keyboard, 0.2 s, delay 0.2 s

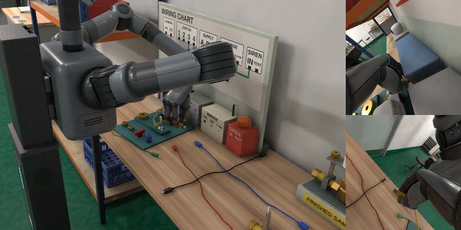R 26 559 1060, 0 100 0, -68 0 -73, 10, tips 17 33 123, 25 59 125, 6 60 124, -14 43 57. L 12 682 1502, 6 99 9, 58 4 -81, 9, tips 15 -34 123, 25 -58 125, 6 -60 124, -14 -43 56. Base. Camera 747, 1 45 89, 100 -2 0

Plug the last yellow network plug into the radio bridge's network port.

R> x10 L> x9
